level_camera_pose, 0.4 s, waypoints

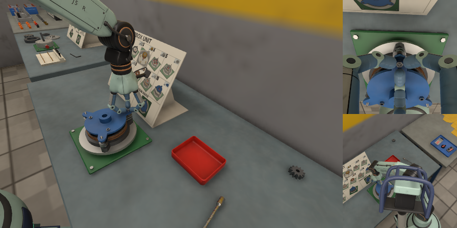R -141 379 490, 0 100 0, 19 0 -98, 14, tips 0 -15 133, 13 7 133, -13 7 133. Base. Camera 465, 2 62 78, 100 -3 0
R465595373500600500519500402014t500500500i500500500m500500500 B500500500

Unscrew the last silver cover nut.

R465595373500600500526500403001t500505500i492496500m506496500
